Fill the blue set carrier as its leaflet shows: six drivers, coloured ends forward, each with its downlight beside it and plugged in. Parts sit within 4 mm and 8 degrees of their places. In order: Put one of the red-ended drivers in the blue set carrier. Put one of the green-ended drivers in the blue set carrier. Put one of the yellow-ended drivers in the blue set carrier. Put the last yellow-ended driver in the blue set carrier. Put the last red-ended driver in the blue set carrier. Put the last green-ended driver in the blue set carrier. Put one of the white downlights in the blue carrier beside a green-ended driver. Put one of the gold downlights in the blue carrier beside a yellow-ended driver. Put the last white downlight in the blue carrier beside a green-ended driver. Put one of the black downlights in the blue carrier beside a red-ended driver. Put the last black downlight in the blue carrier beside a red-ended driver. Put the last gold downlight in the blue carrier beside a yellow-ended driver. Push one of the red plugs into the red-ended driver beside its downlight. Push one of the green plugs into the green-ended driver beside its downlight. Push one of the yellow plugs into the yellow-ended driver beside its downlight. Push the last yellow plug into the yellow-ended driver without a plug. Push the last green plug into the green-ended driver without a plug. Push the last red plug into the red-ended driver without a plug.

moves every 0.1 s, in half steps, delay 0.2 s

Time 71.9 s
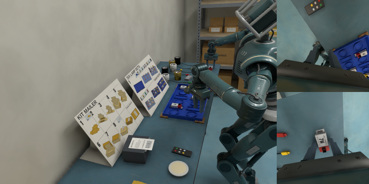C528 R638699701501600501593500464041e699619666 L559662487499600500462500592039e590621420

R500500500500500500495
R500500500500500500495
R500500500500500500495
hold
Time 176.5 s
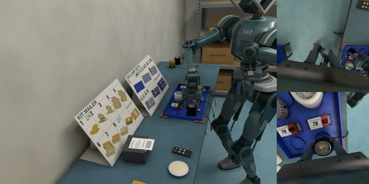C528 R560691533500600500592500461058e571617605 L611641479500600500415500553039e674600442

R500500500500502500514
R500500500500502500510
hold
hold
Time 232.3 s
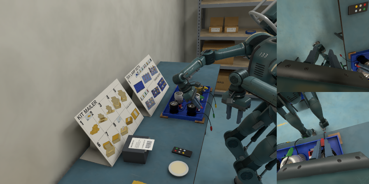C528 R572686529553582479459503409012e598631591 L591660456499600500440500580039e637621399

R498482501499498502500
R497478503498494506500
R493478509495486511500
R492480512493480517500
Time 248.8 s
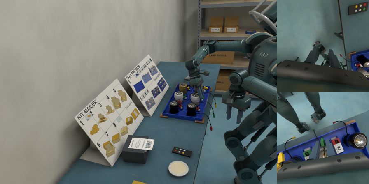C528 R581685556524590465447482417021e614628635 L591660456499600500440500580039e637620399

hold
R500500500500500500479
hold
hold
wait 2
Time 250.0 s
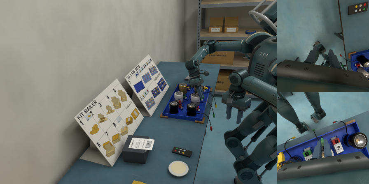C528 R581685556524590465447482417009e614628635 L591660456499600500440500580039e637620399

R494478505504500507500
R492476514510500515500
R488478521517498521500
R484482527519498526500
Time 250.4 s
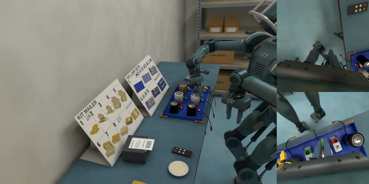C528 R580681557521592466448481417009e614625636 L591660456500600500440500580039e637620399

R483486529521498529500
R487492530522500531500
R487494532522500531500
R486494533522500531500
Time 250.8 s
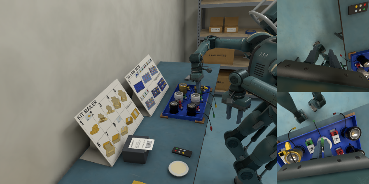C528 R578678562505597478452483414009e615620638 L591660456500600500440500580039e637620399

R486496533521498529500e508476509
R487496532521498529500 Le500500500
R485498531522498531500
R483502530522500531500
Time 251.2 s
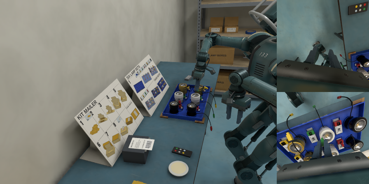C528 R574676570480598496456487411009e617615640 L591660456499600500440500580039e638620399

R477502529522500531500
R475506528523500529500
R475506528522498531500e495496494
R476506526520498531500
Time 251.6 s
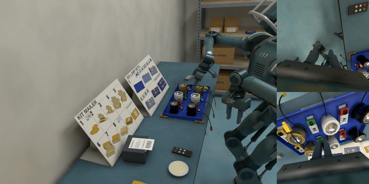C528 R570677576458590511459492409009e617614640 L591660456499600500440500580039e637620399

R476504524520498531500
R476506524519500526500
R477508521516500523500
R479512517510500515500
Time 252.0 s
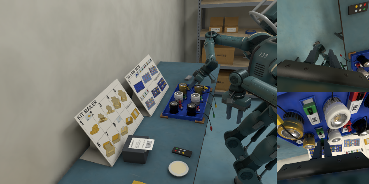C528 R566678581441578522461496408009e616615639 L591660456500600500440500580039e637621399

R478516512506500508500
R478518510
R481520509
R488522505
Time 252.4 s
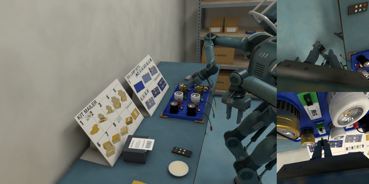C528 R560681585432568528461500408009e615618638 L591660456499600500440500580039e637621399

R495522503
R498516499
R500510500e498498499
R500504500
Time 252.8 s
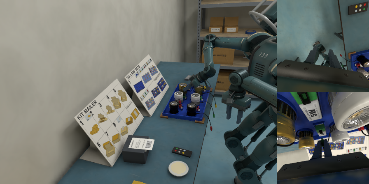C528 R558685586433568528461500408009e615620637 L591660456499600500440500580039e637621399

hold
R500502500
hold
hold
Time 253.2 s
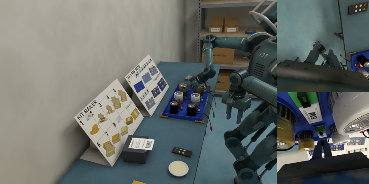C528 R558686586432568528461500408009e614620637 L591660456500600500440500580039e637621399

hold
R498502499
R498506499
R498510501
R497514503499500498500
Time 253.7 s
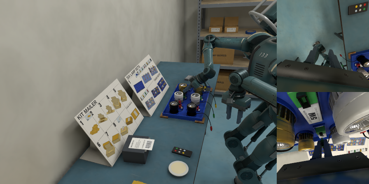C528 R558687586433568528461500408009e614620637 L591660456499600500440500580039e637621399

R498512501
R498508501
hold
R500502500
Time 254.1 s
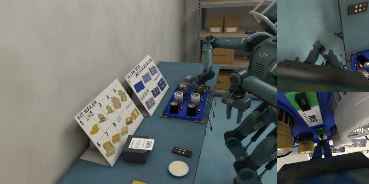C528 R557689586433569528461500408009e614621637 L591660456499600500440500580039e637621399

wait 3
R500504500
R500506500
R500508500
R500510500
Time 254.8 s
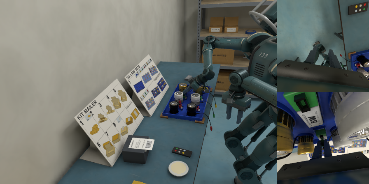C528 R557690586433569528461500408009e614622637 L591660456499600500440500580039e637621399

R500512500
R500514500
R500516500
R500518500
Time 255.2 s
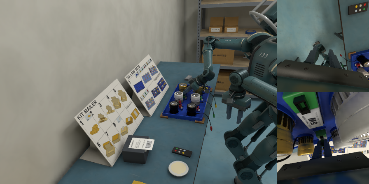C528 R557690586433568528461500408009e614623636 L591660456499600500440500580039e637621399

R500518500
R500518500
R500520500
R500522500
